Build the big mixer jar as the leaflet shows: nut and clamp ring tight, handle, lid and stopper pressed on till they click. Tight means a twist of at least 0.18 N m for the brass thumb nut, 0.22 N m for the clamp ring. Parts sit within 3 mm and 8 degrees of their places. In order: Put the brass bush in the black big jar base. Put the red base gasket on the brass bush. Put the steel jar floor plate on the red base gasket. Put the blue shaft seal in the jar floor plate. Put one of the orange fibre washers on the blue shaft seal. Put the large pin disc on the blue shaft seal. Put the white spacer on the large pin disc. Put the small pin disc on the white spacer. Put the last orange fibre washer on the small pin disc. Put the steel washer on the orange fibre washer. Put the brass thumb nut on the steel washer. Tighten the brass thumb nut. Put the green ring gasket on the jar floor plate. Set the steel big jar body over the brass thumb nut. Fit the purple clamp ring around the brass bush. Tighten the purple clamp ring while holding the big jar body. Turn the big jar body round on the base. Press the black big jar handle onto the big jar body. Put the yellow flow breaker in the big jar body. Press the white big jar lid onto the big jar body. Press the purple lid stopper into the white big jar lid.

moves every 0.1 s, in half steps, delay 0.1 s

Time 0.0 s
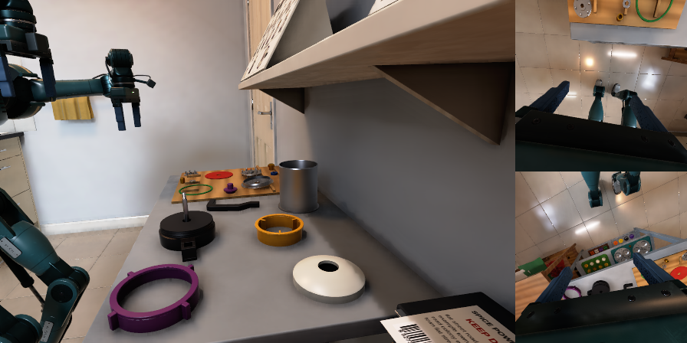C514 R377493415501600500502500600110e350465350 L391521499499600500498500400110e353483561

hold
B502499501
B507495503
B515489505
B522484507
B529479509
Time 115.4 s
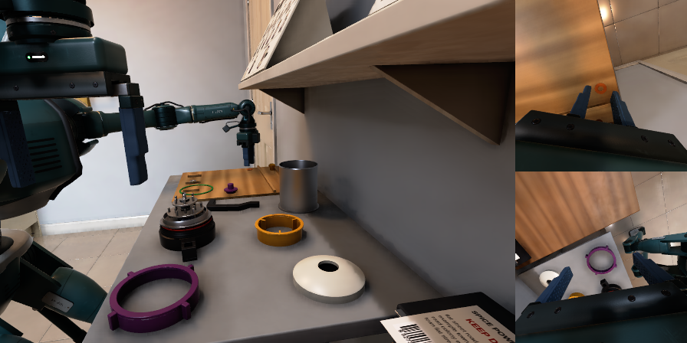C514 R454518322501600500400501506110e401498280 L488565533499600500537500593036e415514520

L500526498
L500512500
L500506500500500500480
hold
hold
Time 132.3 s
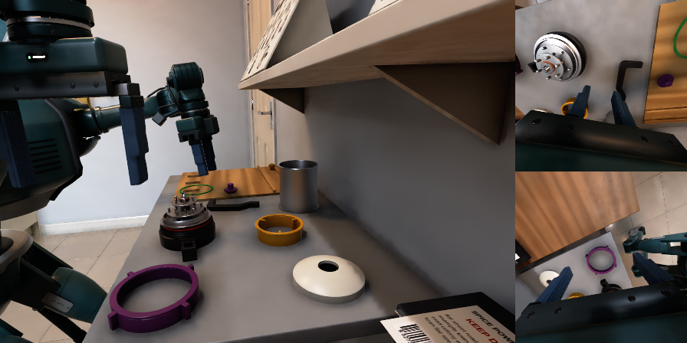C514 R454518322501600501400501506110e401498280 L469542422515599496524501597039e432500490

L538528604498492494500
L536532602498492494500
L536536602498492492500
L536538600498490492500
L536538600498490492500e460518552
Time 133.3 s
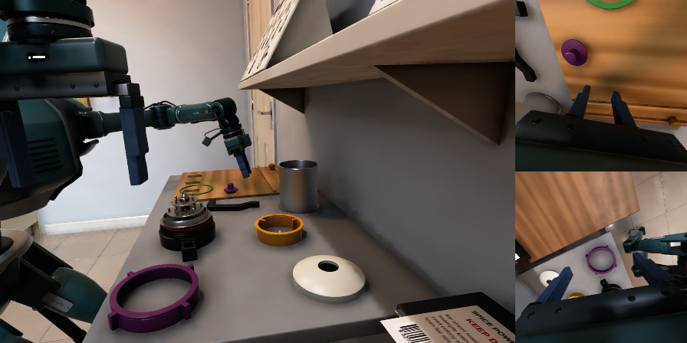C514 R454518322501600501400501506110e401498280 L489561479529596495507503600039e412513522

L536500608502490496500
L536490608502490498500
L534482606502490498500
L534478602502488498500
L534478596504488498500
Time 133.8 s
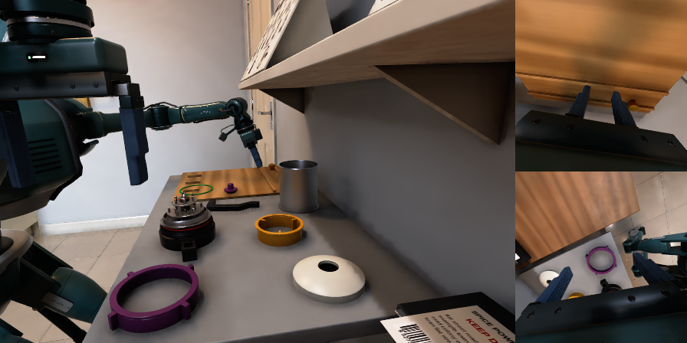C514 R454518322501600501400501506110e401498280 L499559509532595499498502600039e409514525

L532480582504488498500
L528488568504488498500
L524506546502490498500
L520518526502492496500
L512516510
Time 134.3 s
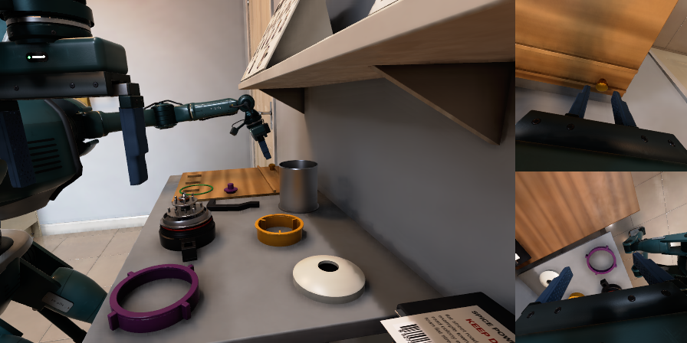C514 R454518322501600500400501506110e401498280 L507556527532595503488501599039e414513520

hold
hold
hold
hold
L508516498500498500500
L516530498498498502500
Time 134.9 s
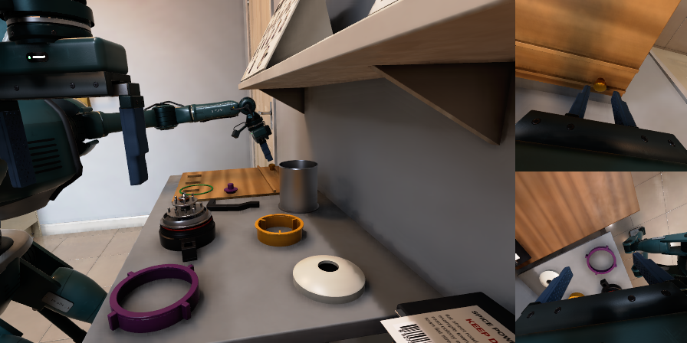C514 R454518322501600500400501506110e401498280 L508558529534594505486500599039e415513519

L516534498
L512526500
hold
L500504500
L500500500502500500461
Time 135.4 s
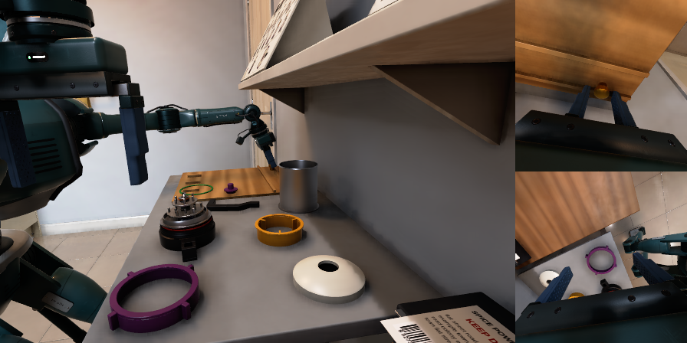C514 R454518322501600500400501506110e401498280 L511565528533594504485501599039e419516515

hold
L500500500
hold
hold
hold
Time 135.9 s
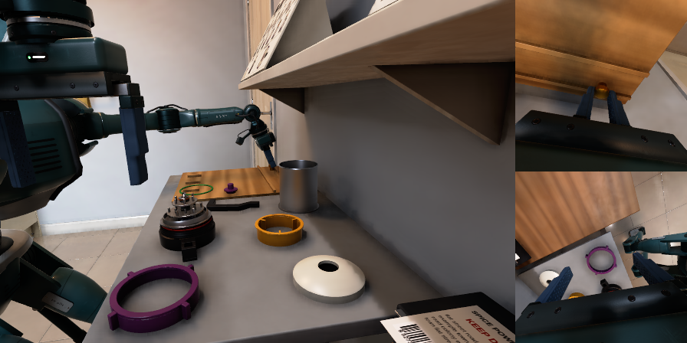C514 R454518322501600500400501506110e401498280 L511565528533594505485500599025e419516515

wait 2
L500478498500502500500
L498458490500508500500
L492460470498516500500
L484478448498520500500
L478492422498522498500
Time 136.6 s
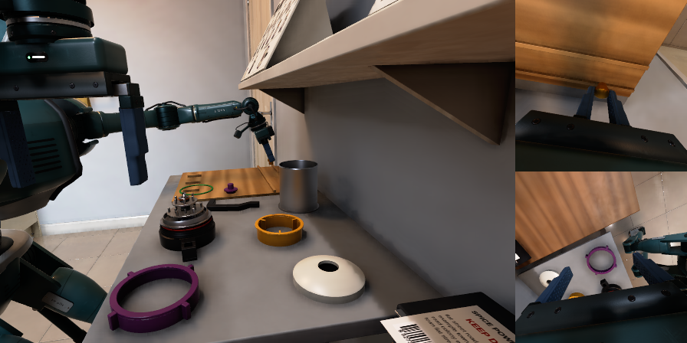C514 R454518322501600501400501506110e401498280 L510558524533594502494500600025e418514516

L472498404498522498500e476500526
L468502394498522500500e480498518
L466502390498522502500e492498508
L464500390498520502500
L462498390498520500500
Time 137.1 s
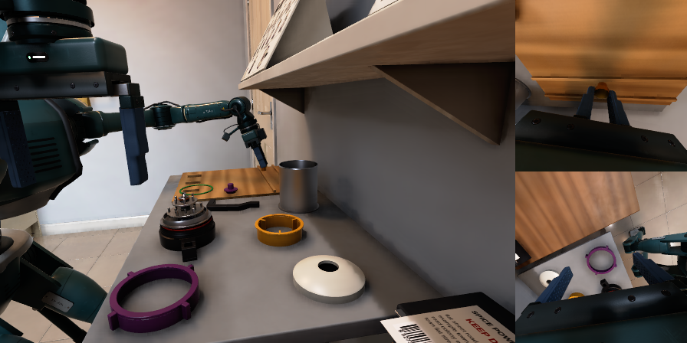C514 R454518322501600500400501506110e401497280 L502558496533594494515501599025e412513522

L460494390500520500500
L460486392500520502500
L460478394500522502500
L460472394500522502500
L458468396500520500500
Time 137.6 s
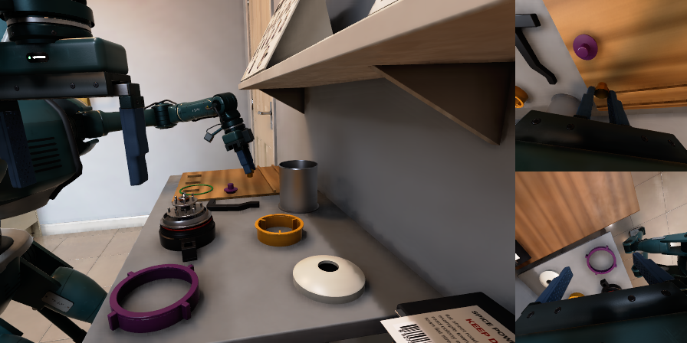C514 R454518322501600500400501506110e401497280 L491555469531594488532501595025e414512520

L456466398500520502500e524474470
L456466400500520502500
L458464400500520500500
L458464398500520500500
L456468398500518500500
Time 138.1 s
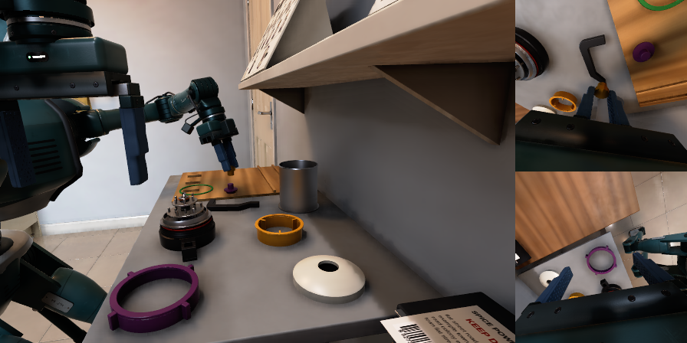C514 R454518322501600500400501506110e402498280 L478545438528594483551501586025e422506511

L456470398500516500500
L456470398500518500500
L458476398500518500500
L460480402500518500500
L462486412500520500500
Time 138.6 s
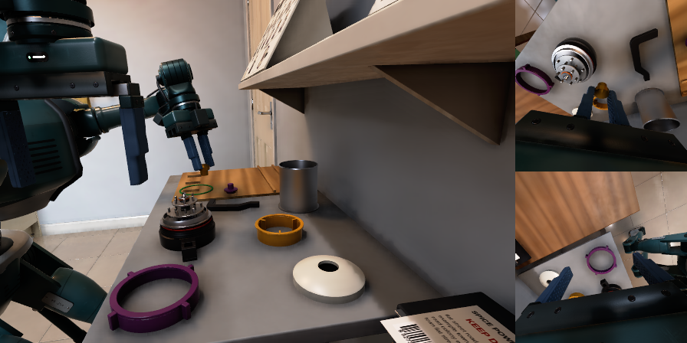C514 R454518322501600500400501506110e402498280 L466537409525595479565500576025e430500493

L468494424498520498500
L478510446498520498500
L486522468500518500500
L494516486500510500500
hold
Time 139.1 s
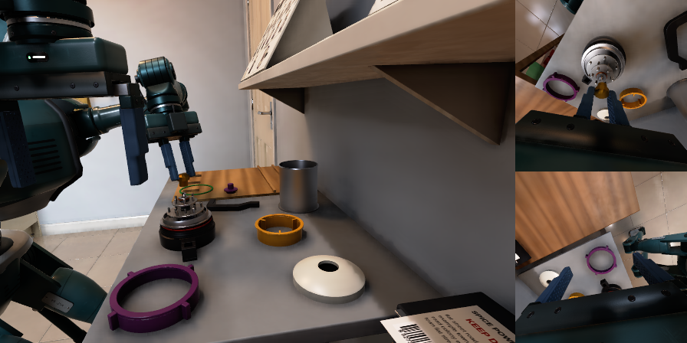C514 R454518322501600500400501506110e402498280 L460538394521594475577500564025e434500480

hold
hold
L500500500
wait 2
L500502500
L500504500
L500506500500502500500
L500508500
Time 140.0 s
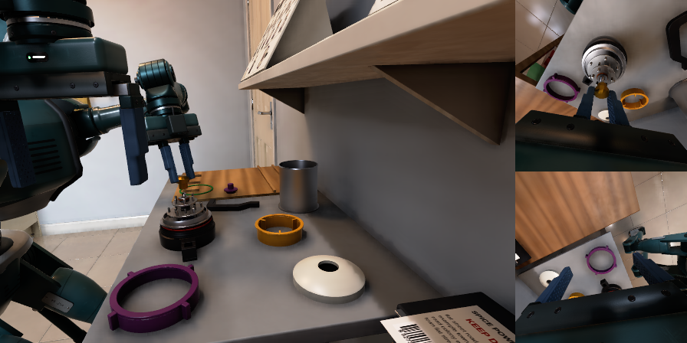C514 R454518322501600500400501506110e402498280 L460540394521594475578500563025e434500480

L500510500
L500512500
L500512500
L500510500
L500510500
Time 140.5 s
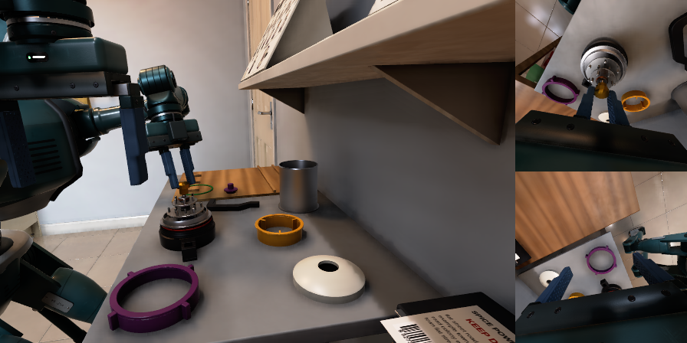C514 R454518322501600500400501506110e402498280 L460543394521594475578499562025e435502481

L500508500
hold
hold
L500502500500500500514
L500502500500500500513
hold
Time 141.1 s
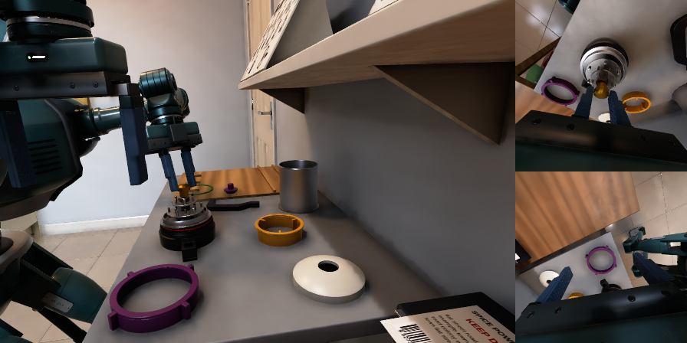C514 R454518322501600500400501506110e402498280 L460544393521594474578500562028e435503481

hold
L498500502504500502500
L498502502514500512500
L498504502522500518500
L498502502524500520500
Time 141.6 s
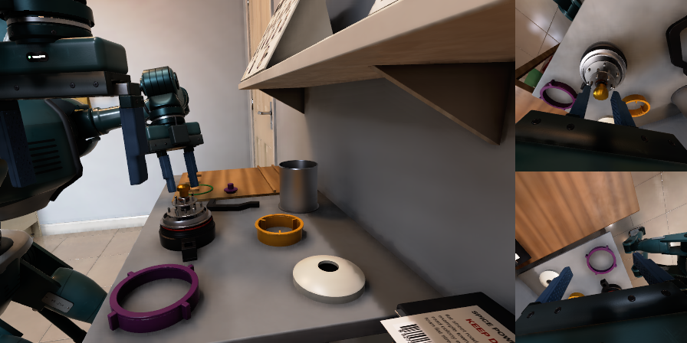C514 R454518322501600500400501506110e402498280 L459544394515597481578500562038e435502478

L498500504524500520500
L500502500522500518500
L502502498518496514500
L502500498508482508500
L500500500502460502500
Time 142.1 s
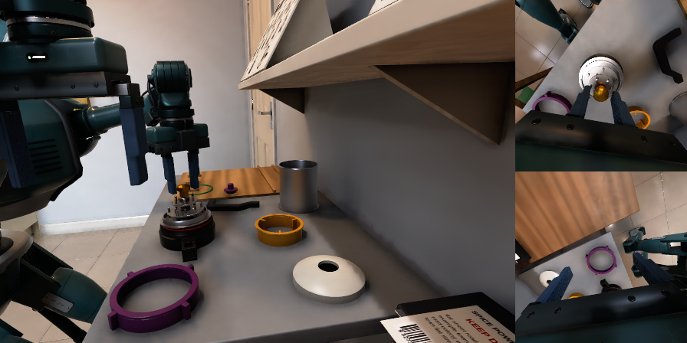C514 R454518322501600500400501506110e402498280 L460544394499600500576500565038e436499465

L500500502500430498500
L500500500500408498500
L500500500500400500500
L500500500500400500500
L500500500500398500500
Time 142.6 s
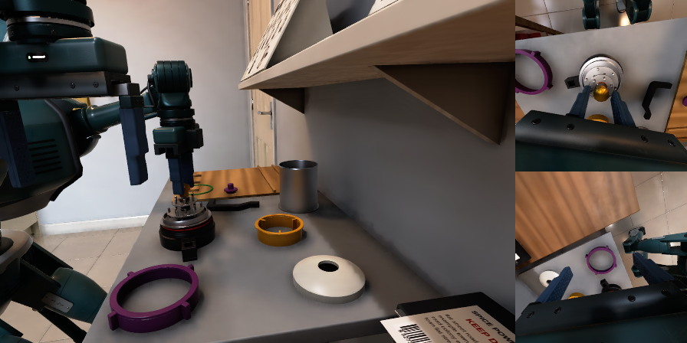C514 R454518322501600500400501506110e402498280 L459544394500600501519500598038e435497465

L500500500500398500500
L500500500500400500500
L500500500500400500500
L500500498500398500500
L500500500500410500500
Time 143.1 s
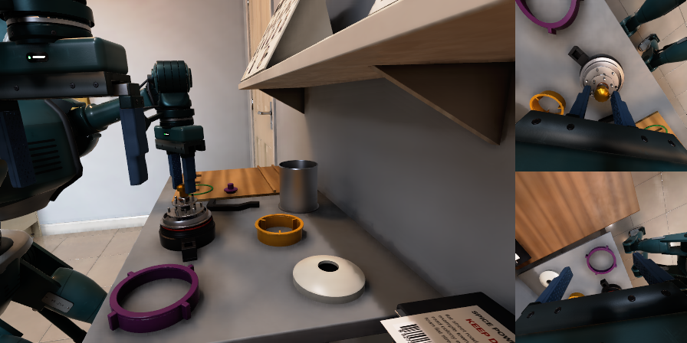C514 R454518322501600500400501506110e402498280 L459544394500600501423499564038e434493464

L500500500500450500500
hold
L500500500
L500500500500500500462
hold
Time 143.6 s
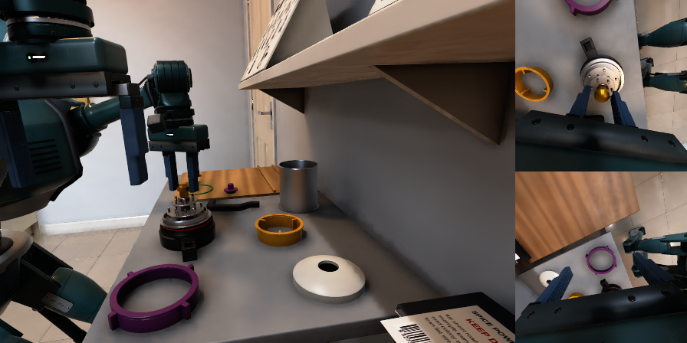C514 R454518322501600500400501506110e402498280 L459544394500600501407499536038e434492464

hold
hold
hold
hold
L502500500500506500500
L502502500500520500500
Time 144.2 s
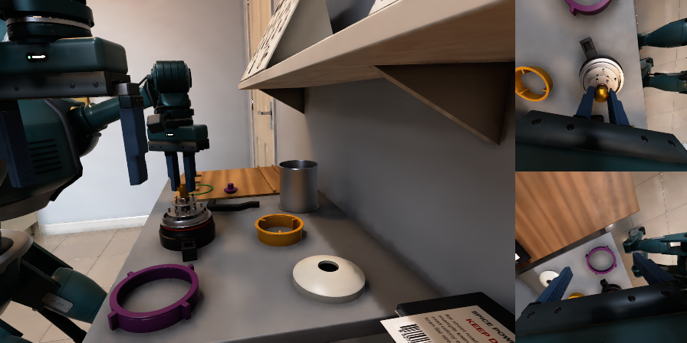C514 R454518322501600500400501506110e402498280 L459544394500600501407499536025e434492464

L502504500500540500500
L502504500500570500500
L502504500500592500500
L502504500500602500500
L502504500500604500500
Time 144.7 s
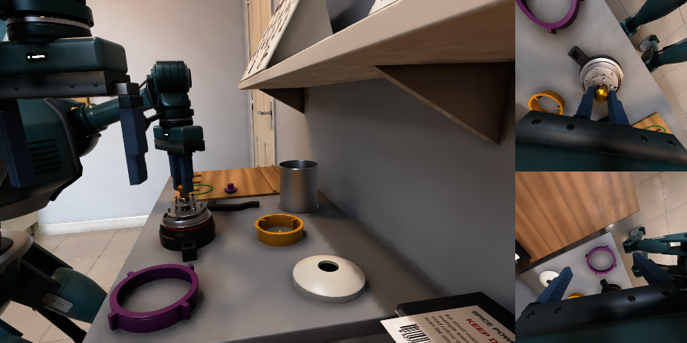C514 R454518322501600500400501506110e402498280 L459545394500600501436499577025e434494464

L502504500500604500500
L502504500500604500500
L502504500500604500500
L502504500500604500500
L502504500500604500500
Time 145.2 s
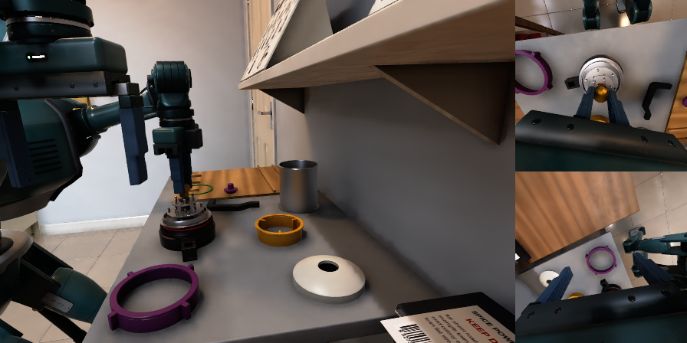C514 R454518322501600500400501506110e402498280 L459545394499600500529500596025e435497465

L502504498500604500500
L502502498500604500500
L502502498500604500500
L502502500500604500500
L502502500500604500500
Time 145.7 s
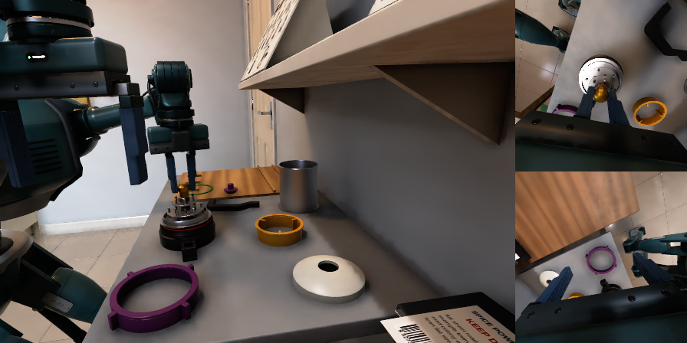C514 R454518322501600500400501506110e402498280 L459545394499600501596501529025e436500464

L502502498500604500500
L502502498500604500500
L502502498500604500500
L502502500500604500500
L502502500498604500500
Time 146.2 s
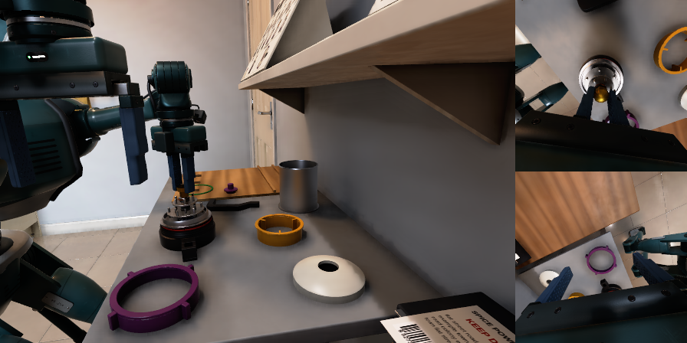C514 R454518322501600500400501506110e402498280 L459545394499600501577501436025e436502464

L502502500500604500500
L502502500500602500500
L502502500500602500500
L502502500500602500500
L502502500500602500500
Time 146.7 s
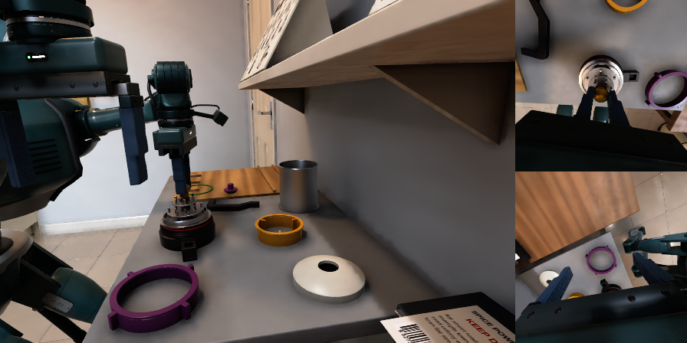C514 R454518322501600500400501506110e402498280 L459545394499600501488501401025e437504464

L502502500500604500500
L502502500500590500500
L502502500500550500500
hold
hold
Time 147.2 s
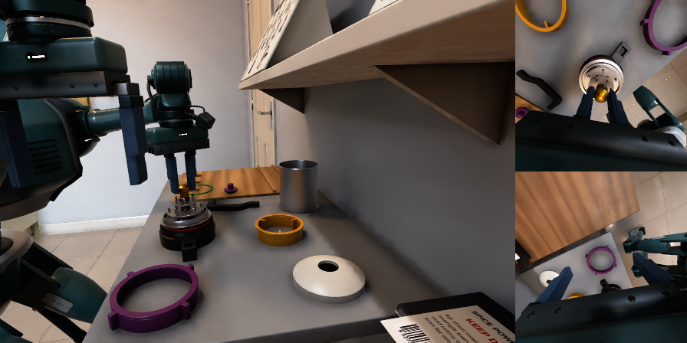C514 R454518322501600500400501506110e402498280 L459545394499600501420500440025e437505464

L502502500500500500515
L502502500500500500513
hold
hold
L500500500500498500500
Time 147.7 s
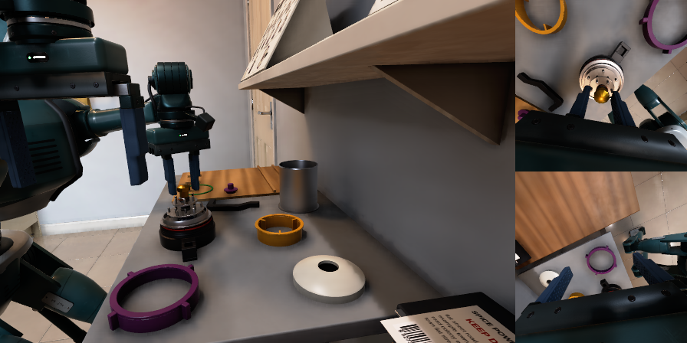C514 R454518322501600500400501506110e402498280 L460545394499600501419500441038e437505463

L500500500500488500500
L500498500500472500500
L500498500500446500500e498480502
L500498500500418500500e496470504
L500498500500402500500
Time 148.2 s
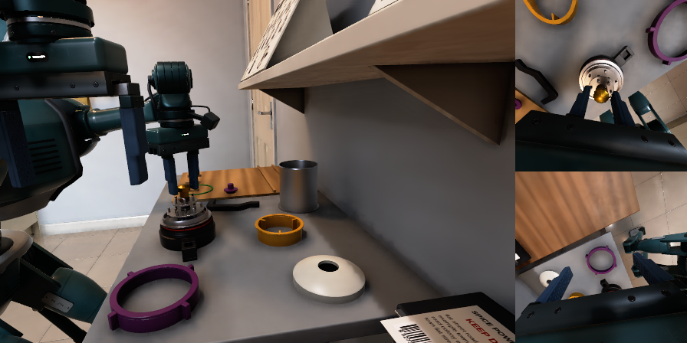C514 R454518322501600500400501506110e402498280 L460545394499600501435500424038e437503464

L500500500500398500500
L500500500500398500500
L500500500500398500500
L500500500500398500500
L500500500500398500500
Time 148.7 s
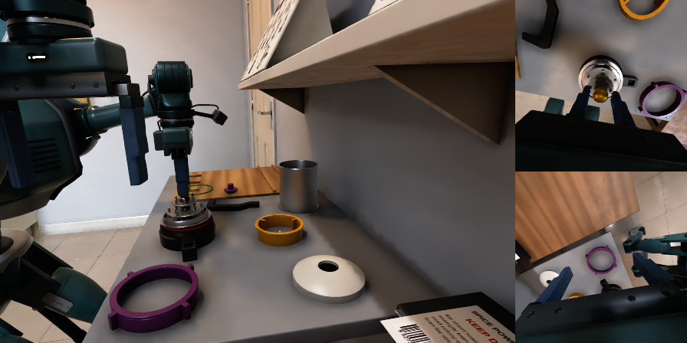C514 R454518322501600500400501506110e401498280 L460545394499600501526501403038e436499464

L500500500500400500500
L500500500500400500500
L500500500500398498500
L500500500500398498500
L498500500500398500500
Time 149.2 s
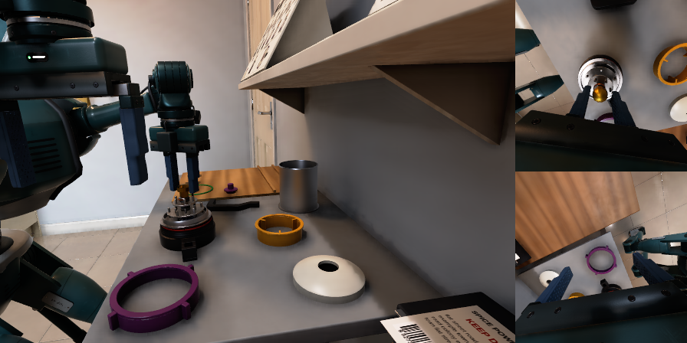C514 R454518322501600500400501506110e401498280 L460545394500600501595501467038e435497464

L500500500500398500500e496484498
L500500500500398500500
L500500500500400500500
L500500500500400500500
L500500500500398500500
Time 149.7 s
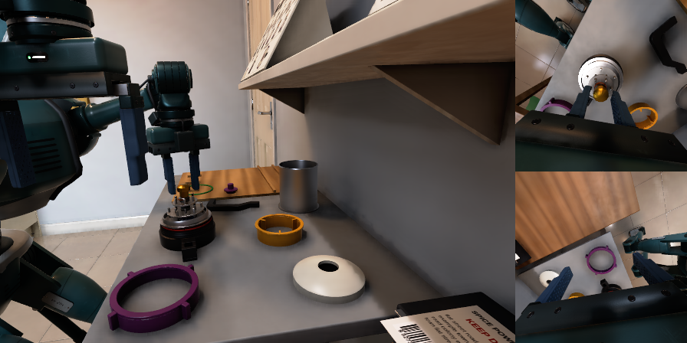C514 R454518322501600500400501506110e401498280 L460545394499600501580500560038e434493464

L500500500500398500500
L500500498500398500500
L500500500500398500500e492476498
L500498500500398500500
L500498500500400500500
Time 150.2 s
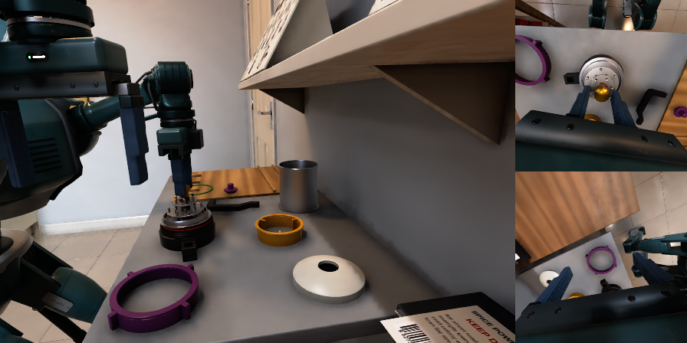C514 R454518322501600500400501506110e401497280 L460545394499600501494499600038e433488464

L500500500500400500500
L500500500500398500500
L500500500500400500500
L500500500500430500500
L500500500500472500500
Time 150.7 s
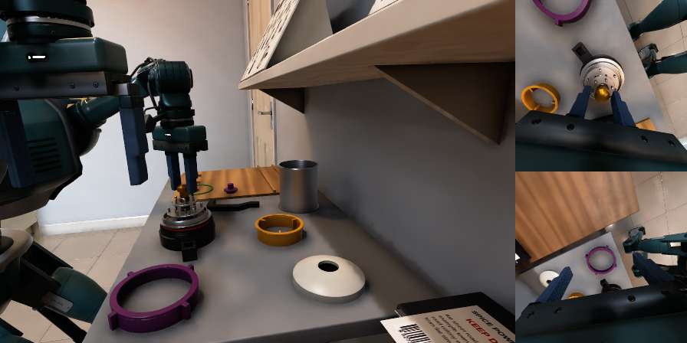C514 R454518322501600500400501506110e401498280 L460545394499600501414499551038e431483463

L500500500500494500500
L500500500500500500462
hold
hold
hold
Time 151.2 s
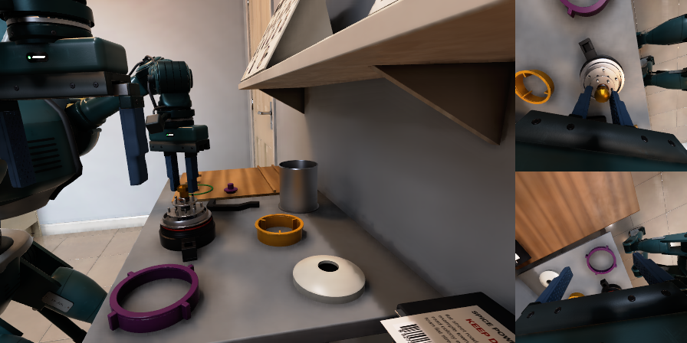C514 R454518322501600500400501506110e401498280 L460545394499600500408499540029e430482463

hold
L502502500500510500500
L502504500500526500500
L502504500500556500500
L502504500500588500500
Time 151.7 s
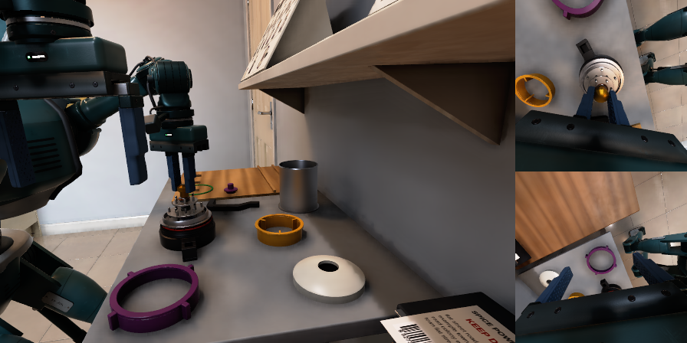C514 R454518322501600500400501506110e401497280 L459545394499600501411499545025e431483463

L502504500500604500500
L502504500500608500500
L502504500500610500500
L502504500500610500500
L504504500500608500500
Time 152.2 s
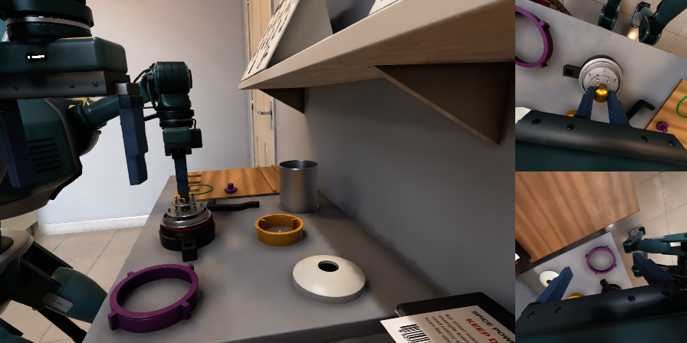C514 R454518322501600500400501506110e401498280 L459545394499600501488499599025e433488464

L504504498500608500500
L502504498500608498500
L502504498500610498500
L502502498500610500500
L502502498500608500500
